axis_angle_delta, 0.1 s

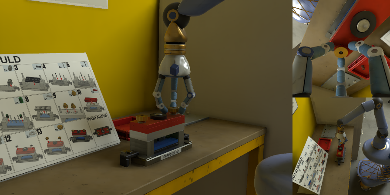R 454 135 117, 1 0 -100, 98 18 1, 35, tips 0 -26 147, 23 13 147, -22 13 147. Base. Camera -137 834 295, 70 -70 -16, -71 -71 1

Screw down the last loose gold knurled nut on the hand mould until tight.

position: 0.0 0.0 0.1; rotation: -0.01 0.01 1.00 28.5; gripper: 3.5; index: 0.0 0.0 0.0; middle: 0.0 0.0 0.0
